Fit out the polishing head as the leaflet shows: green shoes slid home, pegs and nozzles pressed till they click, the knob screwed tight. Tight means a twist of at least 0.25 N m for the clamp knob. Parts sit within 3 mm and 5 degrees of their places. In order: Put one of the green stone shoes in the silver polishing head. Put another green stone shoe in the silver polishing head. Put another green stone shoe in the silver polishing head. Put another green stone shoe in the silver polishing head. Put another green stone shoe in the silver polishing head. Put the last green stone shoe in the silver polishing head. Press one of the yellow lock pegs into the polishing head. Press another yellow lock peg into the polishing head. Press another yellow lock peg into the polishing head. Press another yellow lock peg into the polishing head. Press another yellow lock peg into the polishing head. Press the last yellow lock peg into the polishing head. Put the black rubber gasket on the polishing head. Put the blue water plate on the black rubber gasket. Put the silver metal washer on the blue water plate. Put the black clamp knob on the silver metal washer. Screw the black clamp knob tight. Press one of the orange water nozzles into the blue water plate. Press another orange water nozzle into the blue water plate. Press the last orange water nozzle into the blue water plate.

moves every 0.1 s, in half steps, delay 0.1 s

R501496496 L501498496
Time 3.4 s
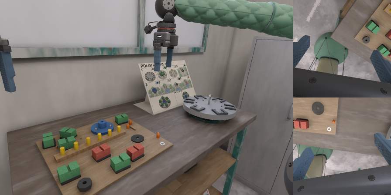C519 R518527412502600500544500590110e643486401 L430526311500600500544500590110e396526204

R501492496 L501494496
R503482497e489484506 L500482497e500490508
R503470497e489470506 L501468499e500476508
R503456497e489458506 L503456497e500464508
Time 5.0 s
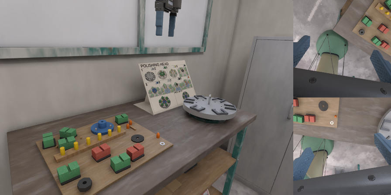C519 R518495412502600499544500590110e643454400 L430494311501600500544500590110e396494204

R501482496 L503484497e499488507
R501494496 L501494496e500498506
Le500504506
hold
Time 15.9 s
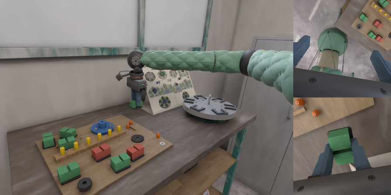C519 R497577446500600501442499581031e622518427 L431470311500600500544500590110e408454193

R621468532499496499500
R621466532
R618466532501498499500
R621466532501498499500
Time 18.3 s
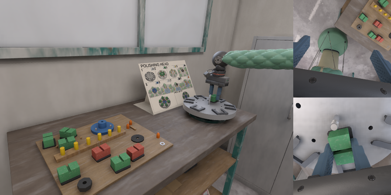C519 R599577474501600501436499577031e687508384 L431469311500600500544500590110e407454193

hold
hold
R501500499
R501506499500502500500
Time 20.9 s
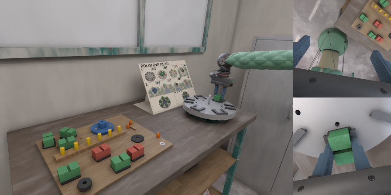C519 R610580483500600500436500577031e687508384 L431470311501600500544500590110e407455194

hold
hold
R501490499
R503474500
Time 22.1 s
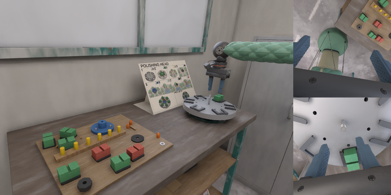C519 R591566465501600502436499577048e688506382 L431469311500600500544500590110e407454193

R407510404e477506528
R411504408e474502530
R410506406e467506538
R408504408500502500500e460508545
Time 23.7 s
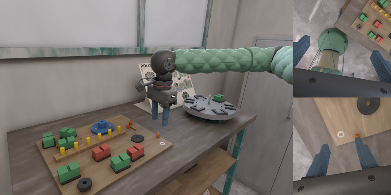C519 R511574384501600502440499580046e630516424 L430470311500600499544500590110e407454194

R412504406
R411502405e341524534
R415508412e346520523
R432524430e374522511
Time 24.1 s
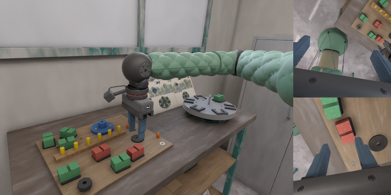C519 R492576364501600502440499580046e596521432 L430470311501600499544500590110e407454194

R452540449
R475542471
R493532487
R500514497
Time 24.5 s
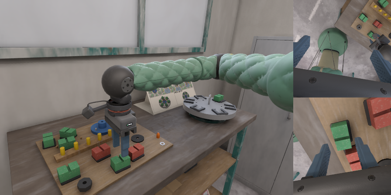C519 R484584357501600502440499580046e584525432 L431470311501600499544500590110e408454194

hold
R500496497
hold
hold
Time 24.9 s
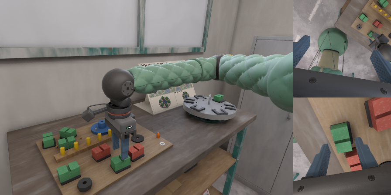C519 R484585357501600502440499580046e584525432 L430470311501600500544500590110e408454194

R504514498
R504532498
R501538499
R500534497500500500474
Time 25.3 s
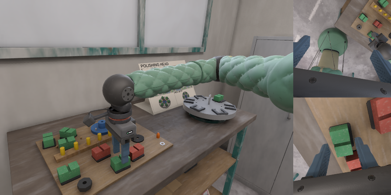C519 R485591357501600501440499580046e584528432 L431470311500600499544500590110e408454194

R500520497
R501504499
R501498499
R501496499
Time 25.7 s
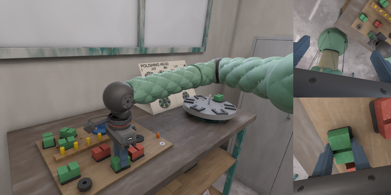C519 R485594357501600501440500580031e585529432 L430470311501600500544500590110e408454194

R500482497
R501462499
R504432501
R510410510e516466504
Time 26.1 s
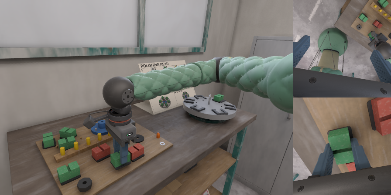C519 R485586358501600501440499580031e585526432 L430470311501600499544500590110e408454194

R532420527e548464501
R554442551e586472496
R571468570e616480488
R580484584500498500500
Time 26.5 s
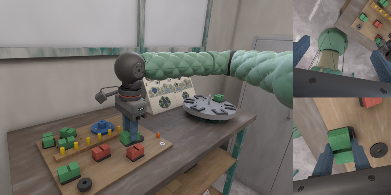C519 R495573369501600501440499580031e604519431 L431470311501600500544500590110e408454194

R585492591
R588492594
R586490592501498499500
R586488592
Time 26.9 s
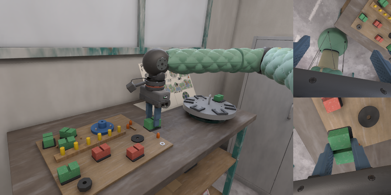C519 R515572390501600501439500579031e636515422 L431470311500600500544500590110e407454194

R584488585
R589488587e598486446
R589490587500498500500e586494447
R586490584
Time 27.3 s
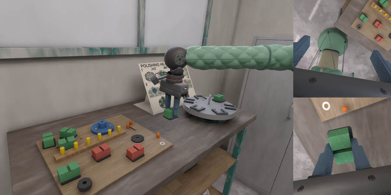C519 R534571409501600501438500579031e659511409 L431470311501600500544500590110e407454194

R587490588503498500500
R587490588
R586486587e548494458
R587486588500498500500e541502462
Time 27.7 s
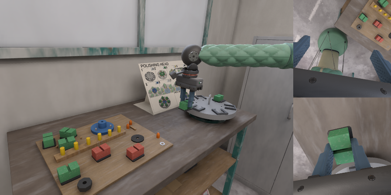C519 R553569430501600501437499578031e675508396 L431470311501600500544500590110e407455194

R583488587e530502471
R583488590e522490477
R583492584e518496481
R579496577501498499500e514498485
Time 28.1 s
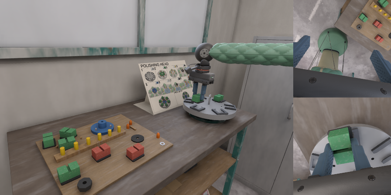C519 R572568449500600501437500577031e683508389 L431470311501600500544500590110e407454194

R564520560e507498493
R546544541
R523544522
R509536505
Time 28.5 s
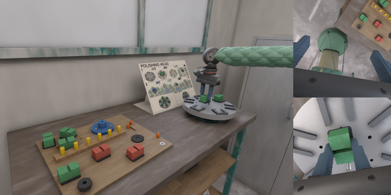C519 R582575460501600501436500577031e684507387 L431470311500600500544500590110e407455193

R500518497
hold
hold
hold
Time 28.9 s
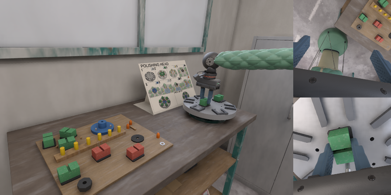C519 R582578460501600501436500577031e684507387 L431470311501600500544500590110e407455193

R500502497
R499508499
R494506495
R490500488
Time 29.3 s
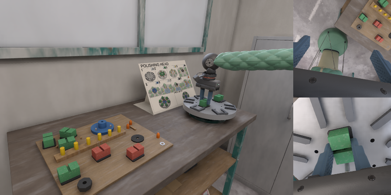C519 R582580460501600501436500577031e684507387 L431470311500600500544500590110e407455194

R481498479
R474498475e482506519
R468496473e481508520
R469496471e482506519
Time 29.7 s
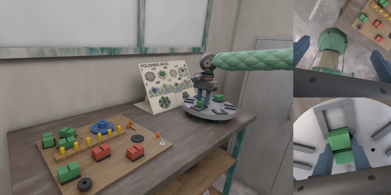C519 R576580455501600501436500577031e682507389 L430470311501600500544500590110e407455194

R474496475e482504519
R480496481e484502517
R485496486e485502516
R491496489e489502512
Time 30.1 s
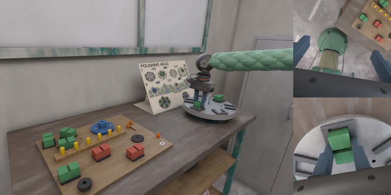C519 R571580451501600501436500577031e681508390 L431470311501600500544500590110e407455194

R496498493e490500510
Re490506510
hold
hold
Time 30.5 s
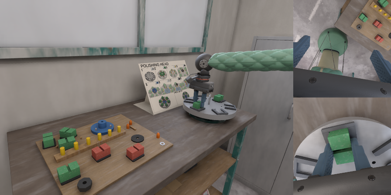C519 R571580451502600502436500577031e681508391 L431470311500600500544500590110e407454193

R498498496500500500514
R498496496500500500512
hold
R500494497
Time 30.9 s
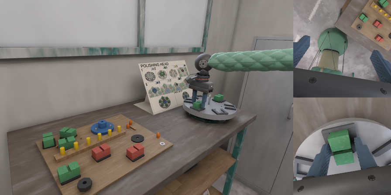C519 R570580451502600502436500577043e680508391 L430470311501600500544500590110e407455193

R503478497
R501458496
R493436493
R478424488501502501500
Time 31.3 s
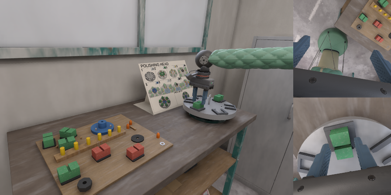C519 R570572450501600501436500577043e681507391 L431470311500600500544500590110e407454193

R443446476500506500500e464512538
R408472463500510500505
R388496458500514500500
R380506455500520500500
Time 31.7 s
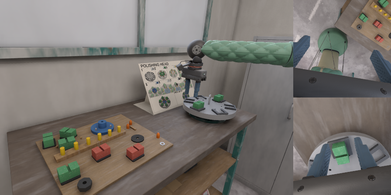C519 R552565444501600502442499581045e670509400 L430470311501600499544500590110e407455194

R377508453500524500500
R377506450499524501497
R375506448499524501500
R380508450500524500500
